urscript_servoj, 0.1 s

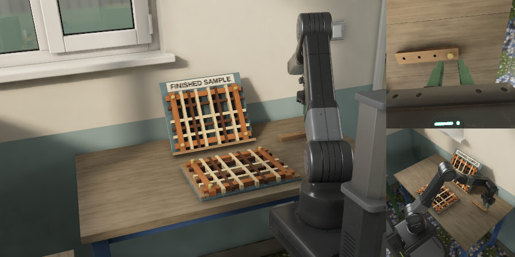R joints 22 47 67 0 66 -22, 585 -281 884, 0 0 -100, 0 -100 0, 27. Torso joints 389. Base. Camera -788 621 1481, 90 -25 -36, -29 -95 -6
servoj([0.3814, 0.8220, 1.1638, -0.0012, 1.1540, -0.3822])
rq_move(192)
set_torso([0.389])
set_base([0.000, 0.000, 0.0000])

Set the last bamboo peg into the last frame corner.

servoj([0.3815, 0.8248, 1.1650, -0.0010, 1.1505, -0.3825])
set_base([0.000, 0.000, 0.0003])
